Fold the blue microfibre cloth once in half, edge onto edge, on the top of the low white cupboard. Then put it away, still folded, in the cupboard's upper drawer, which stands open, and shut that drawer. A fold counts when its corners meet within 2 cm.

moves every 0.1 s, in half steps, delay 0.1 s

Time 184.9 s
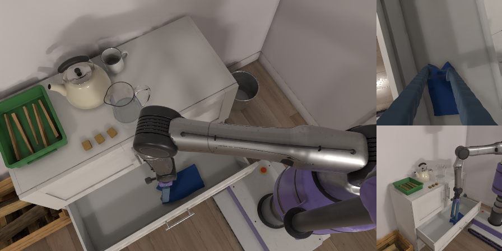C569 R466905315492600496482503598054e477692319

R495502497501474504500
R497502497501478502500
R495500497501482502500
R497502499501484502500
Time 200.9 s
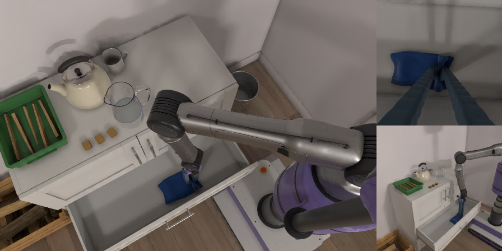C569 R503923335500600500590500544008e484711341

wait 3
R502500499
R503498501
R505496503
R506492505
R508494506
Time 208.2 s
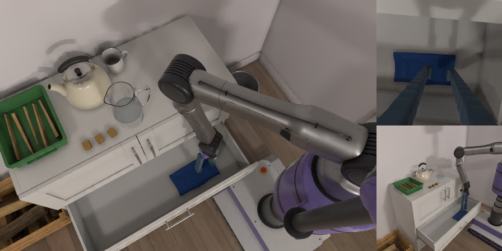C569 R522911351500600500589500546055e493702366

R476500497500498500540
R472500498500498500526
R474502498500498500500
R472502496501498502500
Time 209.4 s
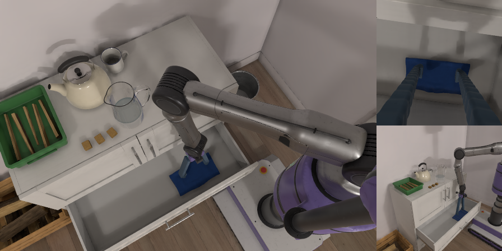C569 R505917349501600500586499551120e489705356

R494520500
R497518499
R499516498
R501514497
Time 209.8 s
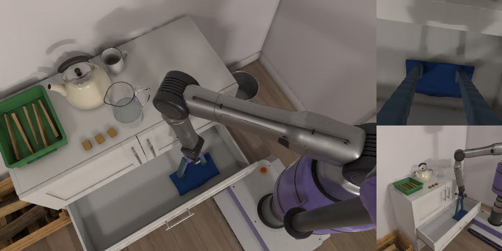C569 R504922349501600500586499551120e489710355

R501508497
R500502500
hold
hold
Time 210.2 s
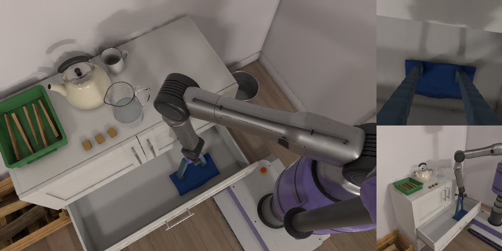C569 R504924349500600500586500551120e489711355

R501500497
R501502496
R502502493
R506502492
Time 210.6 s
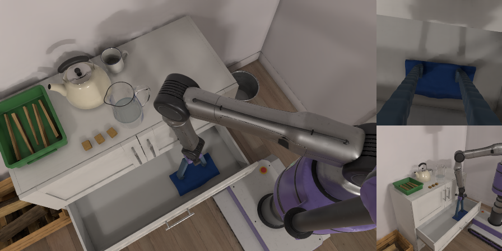C569 R504924348500600500586500551120e489711355

R507502489500502500500
R509500489
R511502488
R510502486500502500500
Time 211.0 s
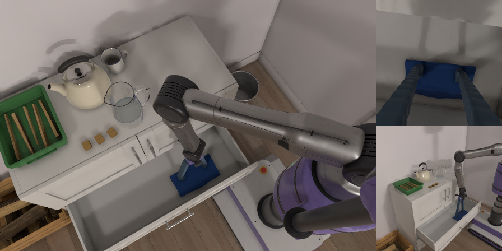C569 R505924346500600500587500550120e489711353

R510502484
R512504484500502500500
R512502484
R512502484499502498500
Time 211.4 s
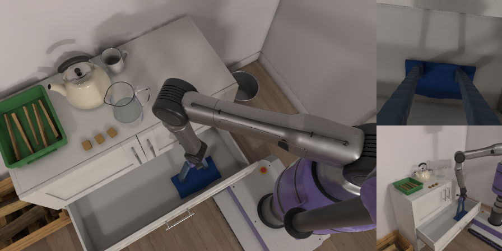C569 R507924344499600501587500549120e488712350

R511502482
R511500482500502500500
R512500484500502500500
R510502486
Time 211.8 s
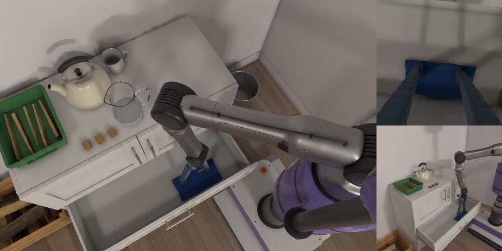C569 R508924340500600501588500547120e487712348

R510502486
R512502486
R510502486
R510502486
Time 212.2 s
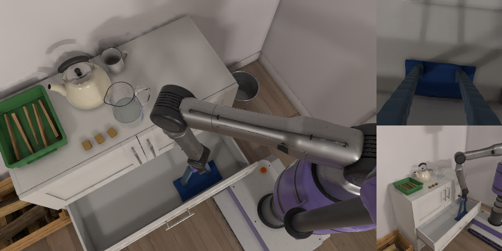C569 R510924338500600501588500547120e486713346

R508502487
R507502487
R506502492
R505502494
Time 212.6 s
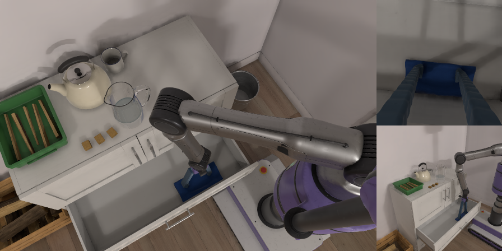C569 R511924336500600501588500547120e486713344

R505502496
hold
hold
R503500497
R501496497
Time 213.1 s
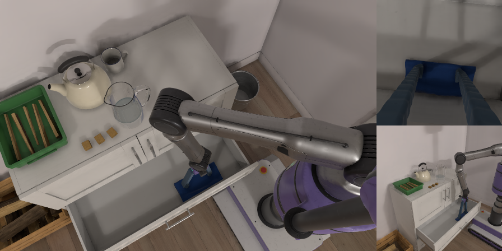C569 R511924336500600501588500547120e485713344

R502490499
R502484499
R502476499
R502468499
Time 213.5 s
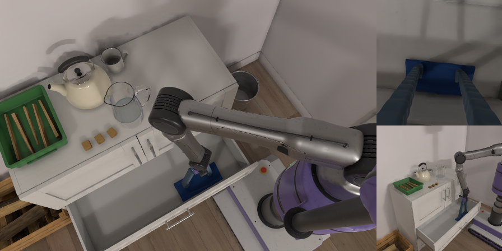C569 R512921335500600500588500547120e485711344

R500464500
R500466500
R500472500
R500478500
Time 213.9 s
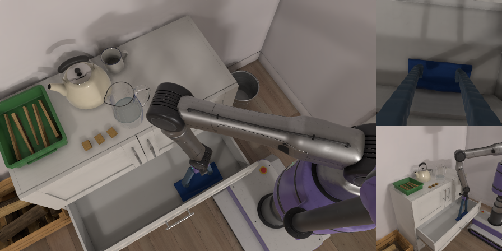C569 R511915336500600501588500547120e484705344

R502486499
hold
hold
hold
R501496502498498501460
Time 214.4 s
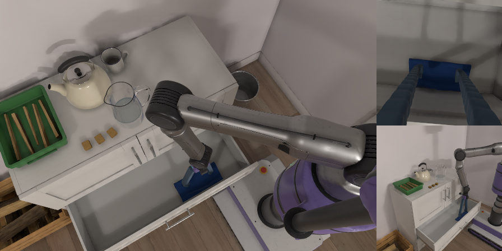C569 R512913336500600500588500547120e484703344

R503496501498494501460
R505494503498490501460
R507494502500486500468
R509494503499482498500
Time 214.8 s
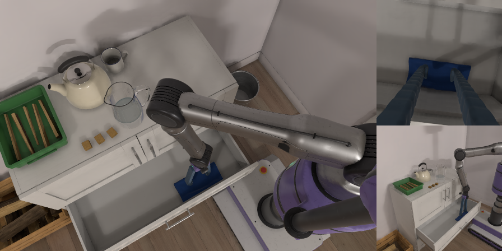C569 R512913336500600499585501552073e485703347

R509494503497480499500
R508494504497478499500
R510494505498476501500
R510494505496472501500
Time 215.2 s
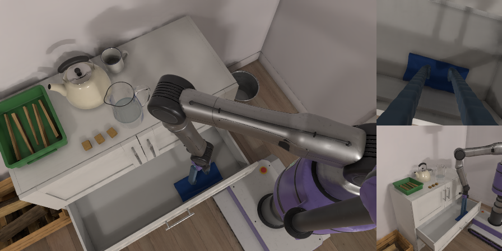C569 R514912337501600498578501563065e486703349

R513494507496470499500
R514496506497468499500
R514496506497468499500
R516494505496468499500
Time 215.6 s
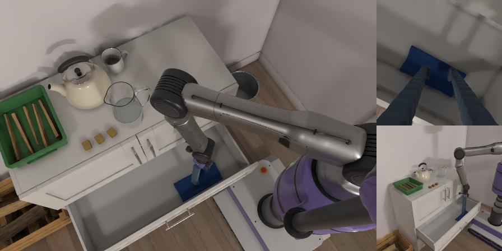C569 R517912338502600495559503581065e488702355

R514494504496468499500
R513494502497470499500
R513494502497470499500
R514496504498468501500
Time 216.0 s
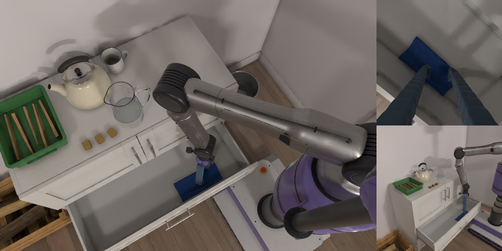C569 R520912339503600493539505592065e490702359

R514496504496468501500
R514496504496470501500
R512496505496470501500
R513498500494468502500
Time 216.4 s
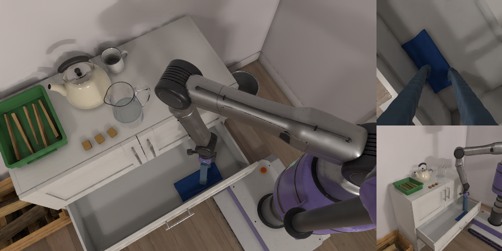C569 R523912340504600491516508598065e492702363

R513498500494468502500
R515498502496468501500
R515496502496468501500
R515496500496470501500
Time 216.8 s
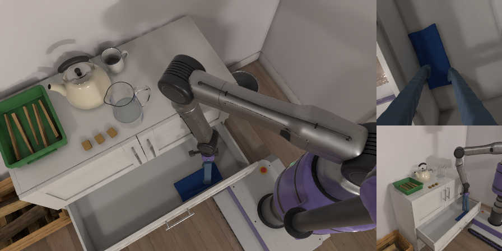C569 R525912341505599489494511599065e493703366

R513498500494470502500
R513498500494472502500
R513498500496474501500
R510498499498476501500
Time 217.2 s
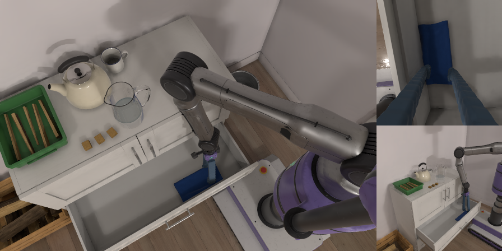C569 R528912341506599486472515595065e495703370

R508500498498480501500
R508498500496482501500
R506498500498486501500
R504496501498490501500
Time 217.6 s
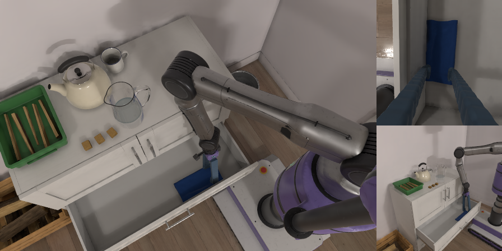C569 R530912340508599485457517589065e496704371

R504496499498492501500
hold
R500498500500498500500
hold
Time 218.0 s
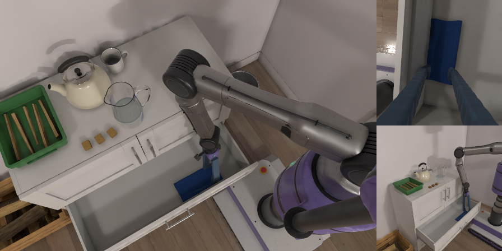C569 R531912341509598484452518586065e497704372

hold
R502496499501500502500
R503494501500500506500
R503494503497502509500
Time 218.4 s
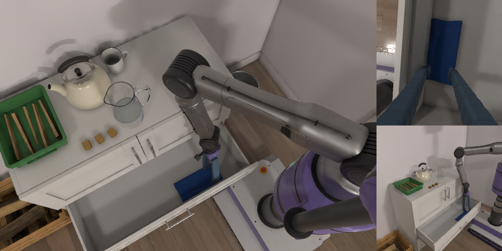C569 R531912341508599485451517585065e497704373

R504494505495502512500
R506492505497502516500
R506492506495502518500
R505492509495502518500
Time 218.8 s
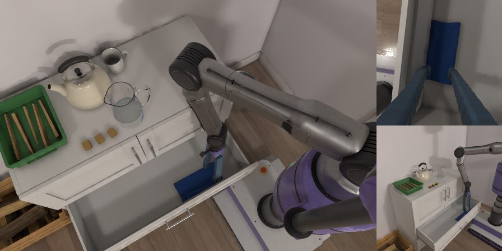C569 R531912342498598482450515586065e505706384

R502492508493502519500
R504490505493502519500
R504492505495502518500
R504494505495500518500
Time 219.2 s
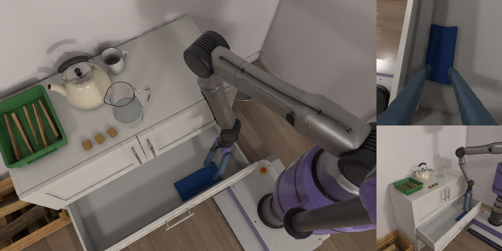C569 R532910344484596478450511586065e518710398

R504494505493502519500
R504492507494502521500
R504492505495502518500
R504492505495502516500
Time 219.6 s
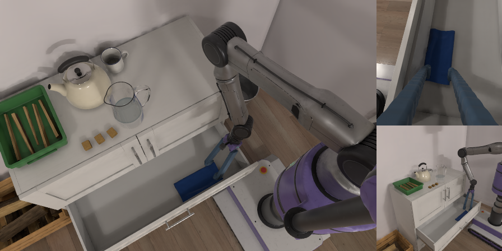C569 R533910345471592475449508586065e535716411

R504492505496502514500
R503494503497500511500
R502494499498500507500
R500496500499500504500
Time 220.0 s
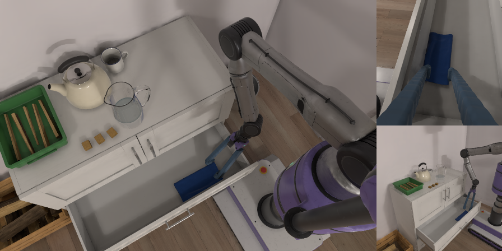C569 R533909346464589473449506586065e545719417

R500496500
hold
hold
R497494499500504500500
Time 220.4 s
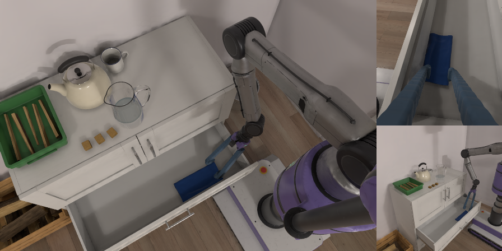C569 R533909346462588472449505586065e548720419

R493492498501506497500
R489492497503508497500
R484490497505508496500
R480488496507512496500
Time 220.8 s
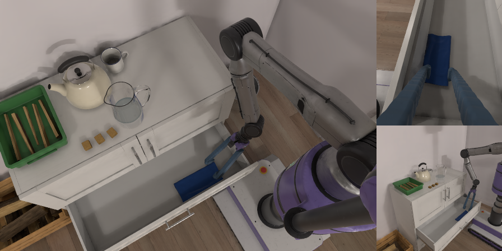C569 R532908345462589475453505588065e541719415

R475486493506514494500
R472486492508516493500
R470484493508518493500
R467482489510520493500
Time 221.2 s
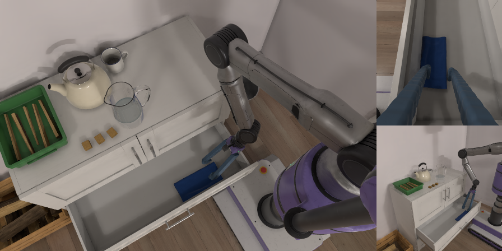C569 R526906344465592484463502593065e523716401

R465482488510520493500
R464482486510520493500
R466484486510520493500
R466484486512520492500
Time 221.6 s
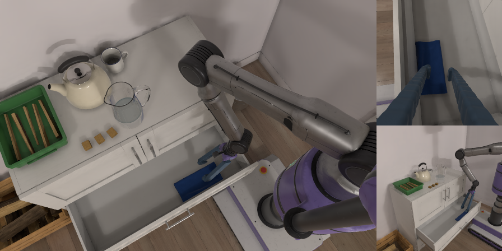C569 R519903342469595495478498597065e501711377

R462486487512522492500
R462486485512522490500
R460486485512522490500
R458486486512522490500
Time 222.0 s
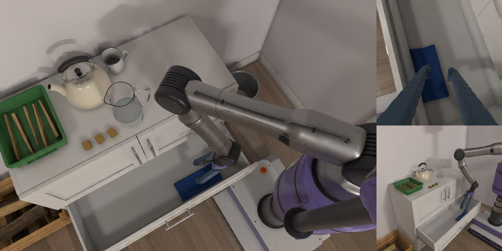C569 R512901339474596505491492599065e488705355

R458486486512524490500
R453488485512524490500
R455490485512524490500
R456490487510524491500
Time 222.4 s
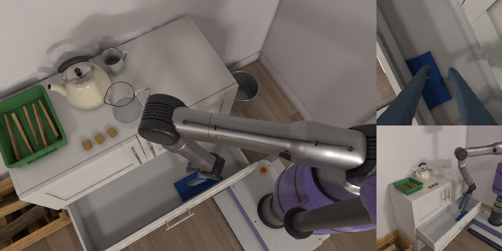C569 R502899336483597516508485599065e479696327

R455490485508524491500
R455490485508524493500
R459490484506524494500
R462490485506522494500
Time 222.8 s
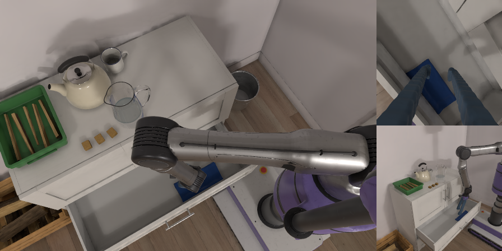C569 R492897333492597525524478594065e476690308

R465492488505518494500
R471494488505514494500
R476494491503514497500
R476494491503514497500
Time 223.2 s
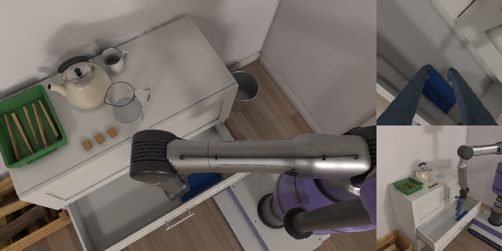C569 R484896330501596529537473589065e476687298

R474494491503514497500
R474494489503514497500
R476494489503514497500
R476494491503514497500
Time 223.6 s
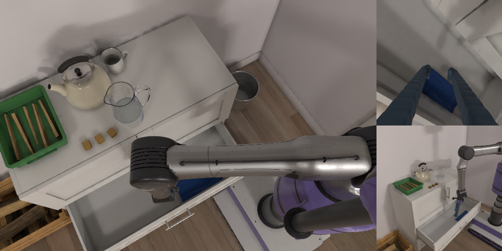C569 R479896328507595531546469584065e476688295

R474496491503514497500
R474496489503514497500
R473496488505514494500
R473496488505514494500
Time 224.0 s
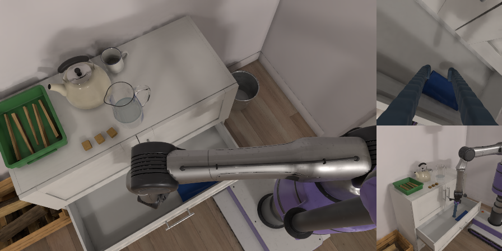C569 R473896326513594532553466577065e476690292

R476498489503514497500
R480496490502512499500
R485494492502508499500
R490496495502506499500
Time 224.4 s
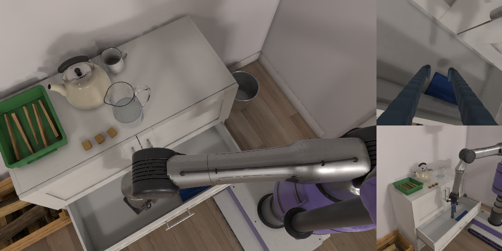C569 R468896323519593533559463572065e476693290

R492498496
hold
hold
hold
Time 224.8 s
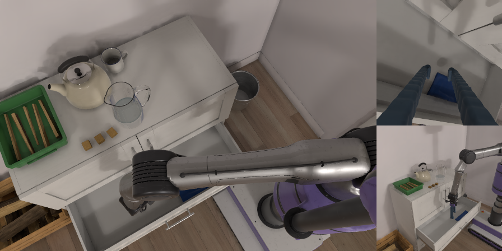C569 R467896323520592533561462570065e476694289

R499490498501500502460
R501482496501502502460
R502476493501502504460
R502472493502502506462
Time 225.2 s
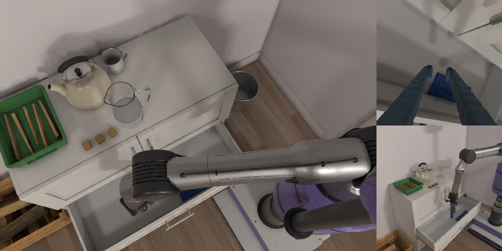C569 R467894322519592533562462569025e476691289

R501468491502502508500
R503464491504502507500
R507460487505502509500
R510456484506504511500
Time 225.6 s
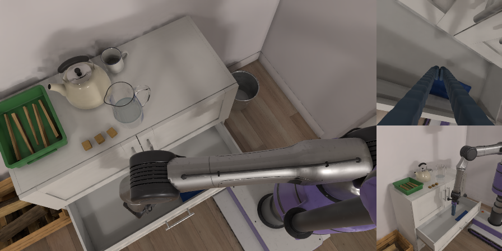C569 R467887320514593535565465568000e477682284

R509454481504504511500
R510456480506504511500
R512458479506506513500
R514462477507506515500
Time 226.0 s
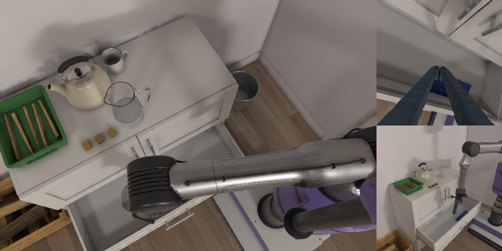C569 R469879317507592538569468565000e478675279

R515470474506504513500
R513478469506504513500
R516482464507506515500
R519484460507506515500
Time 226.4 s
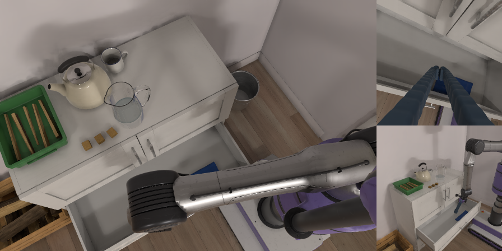C569 R471873311498591541574474562000e480669268

R522486455505504515500
R522488451504504513500
R522488449506504513500
R522488449507504515500
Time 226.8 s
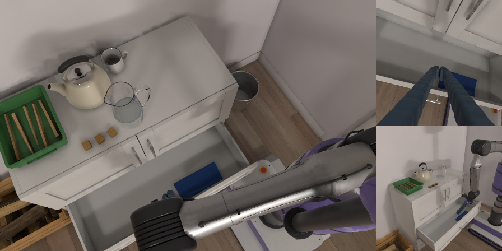C569 R476871301489589545579480558000e485669252

R522490451505504515500
R523490453505504515500
R522492455504504513500
R524494455506504513500
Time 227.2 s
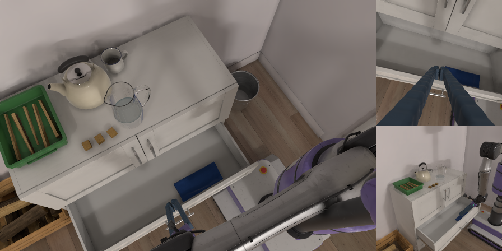C569 R481869289479584550583488555000e495672229

R525500459504504513500
R526506456504504511500
R524516457503504510500
R525528459502504508500
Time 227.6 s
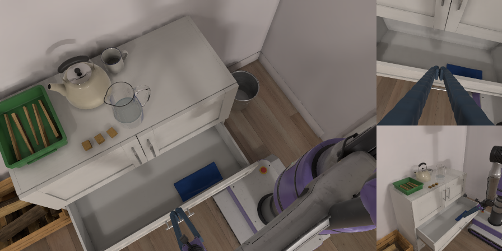C569 R486870279473580553585494552000e505679213

R523536466500502508500
R518538471500502508500
R511538482500502508500
R506536492
